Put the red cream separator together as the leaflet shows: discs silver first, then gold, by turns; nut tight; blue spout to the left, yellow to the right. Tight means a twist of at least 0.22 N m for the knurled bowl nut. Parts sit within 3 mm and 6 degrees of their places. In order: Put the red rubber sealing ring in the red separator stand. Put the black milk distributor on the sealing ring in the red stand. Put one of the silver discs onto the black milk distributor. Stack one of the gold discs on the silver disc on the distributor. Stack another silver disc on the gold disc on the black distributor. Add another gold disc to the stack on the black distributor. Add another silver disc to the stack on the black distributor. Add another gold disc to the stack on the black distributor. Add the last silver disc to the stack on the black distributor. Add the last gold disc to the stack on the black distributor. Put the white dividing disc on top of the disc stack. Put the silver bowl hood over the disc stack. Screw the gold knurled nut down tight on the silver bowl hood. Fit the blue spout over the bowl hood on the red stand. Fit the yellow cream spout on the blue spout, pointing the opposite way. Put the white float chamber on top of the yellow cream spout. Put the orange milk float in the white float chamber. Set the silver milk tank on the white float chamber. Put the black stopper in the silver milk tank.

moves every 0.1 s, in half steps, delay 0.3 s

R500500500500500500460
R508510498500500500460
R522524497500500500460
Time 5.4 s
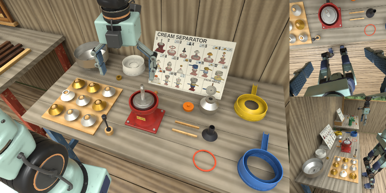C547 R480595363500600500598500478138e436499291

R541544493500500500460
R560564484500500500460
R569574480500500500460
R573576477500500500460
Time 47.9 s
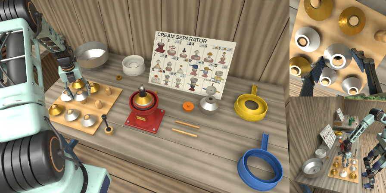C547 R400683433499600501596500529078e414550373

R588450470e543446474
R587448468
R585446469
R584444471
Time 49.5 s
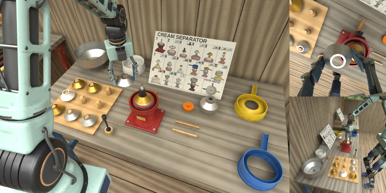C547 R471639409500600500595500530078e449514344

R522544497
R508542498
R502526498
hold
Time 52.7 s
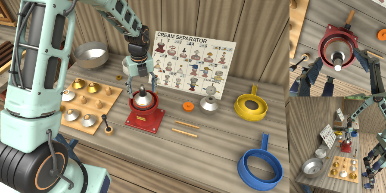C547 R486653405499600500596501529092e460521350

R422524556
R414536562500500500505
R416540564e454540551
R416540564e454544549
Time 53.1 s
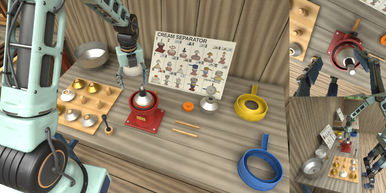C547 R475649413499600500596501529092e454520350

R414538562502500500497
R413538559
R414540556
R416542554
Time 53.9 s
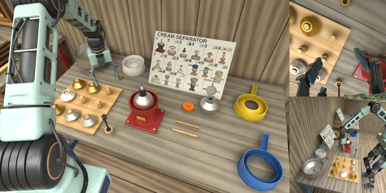C547 R437667439500600499596500529094e435540370

R422542556
R435536547
R453526535
R472514523
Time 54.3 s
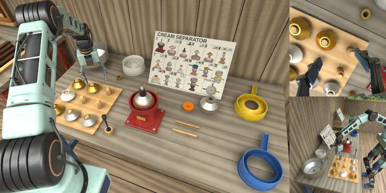C547 R419676452500600499596500529094e426556377

R488506511
hold
hold
R502518498500498500500
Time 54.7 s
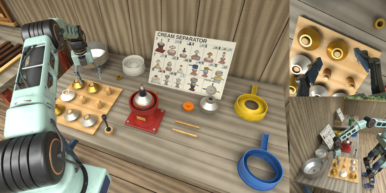C547 R409681459500600500596500529094e420570381

R501538496
R499552496
R498552498
R500544498
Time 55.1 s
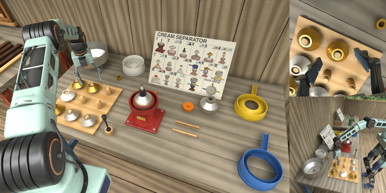C547 R410683458500600500595500530094e420571381

R500530500
R500516500
R500508500
hold
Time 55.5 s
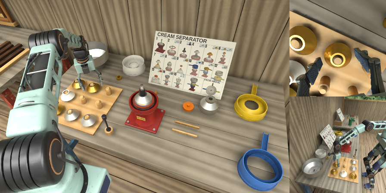C547 R409693458500600500595500530094e420579382

hold
R500500500500500500478
hold
hold
hold
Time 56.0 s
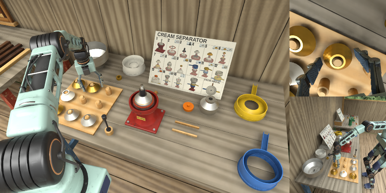C547 R409695458500600500595500530094e420581383

hold
hold
R500500500500500500492
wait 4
R500480500
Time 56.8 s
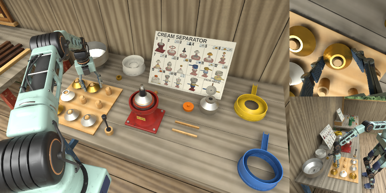C547 R409695458500600500595500530078e420581383

R502456500
R503434497
R507428494
R520446487
R534470478
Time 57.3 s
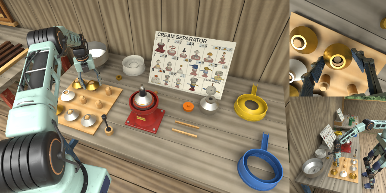C547 R410689458500600500595500530078e420577382

R551472464
R567460450
R578450444
R581450443
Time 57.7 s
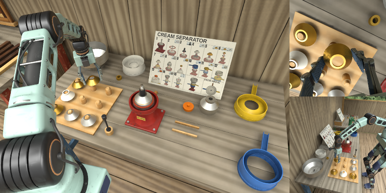C547 R415678454500600500595500530078e423564380

R580448445
R576446446
R576446448
R579448449
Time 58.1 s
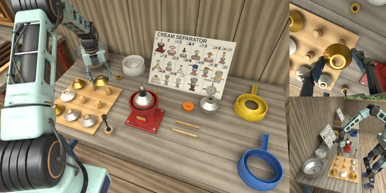C547 R432668442500600501595500530078e431545373

R578450448
R578448446e527452455
R578448446
R578450448
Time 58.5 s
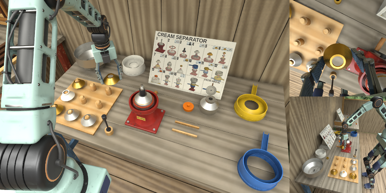C547 R449656430500600501595500530078e440531364

R580456447
R580460447
R576470446
R570484447
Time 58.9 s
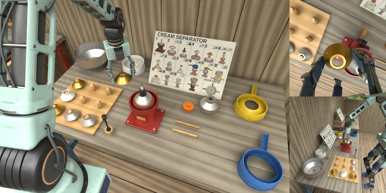C547 R467645418500600501595500530078e447521353

R555506461
R537526475
R520540489
R505540497
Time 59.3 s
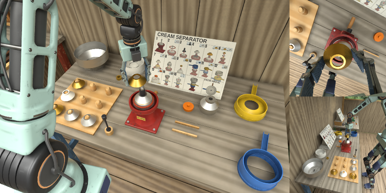C547 R483639407500600501595500530078e453515344

R500526498
hold
hold
hold
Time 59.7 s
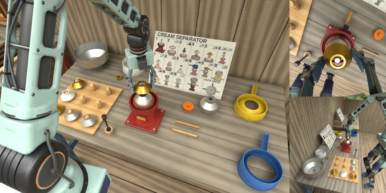C547 R487647404500600500595500530078e457518346

R500514500
R500528500500502500500
R500532500
R500526500
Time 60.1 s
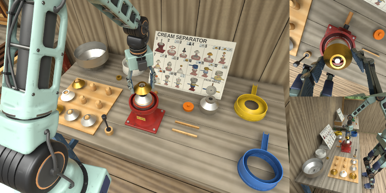C547 R487648404500600500595500530078e457518346

R500524500
R500524500
R500524500
R500522500
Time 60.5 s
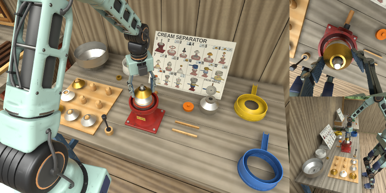C547 R486654404500600500596500529078e458521349

R500516500
R500512500
hold
R502502500
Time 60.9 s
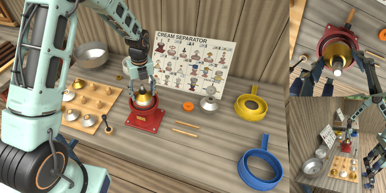C547 R486659404500600500596500529078e460524352

hold
hold
hold
R500500500500500500514
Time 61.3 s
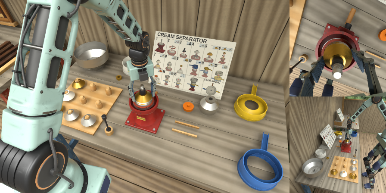C547 R487660404500600500596500529078e460524353

R500500500500500500513
hold
hold
R500498500
R498482500
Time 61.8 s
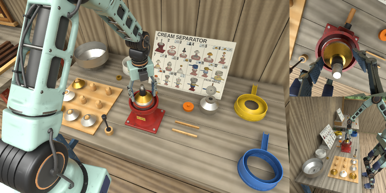C547 R487661404500600500596500529090e460524353

R498460500
R496432499
R491414498
R477412497
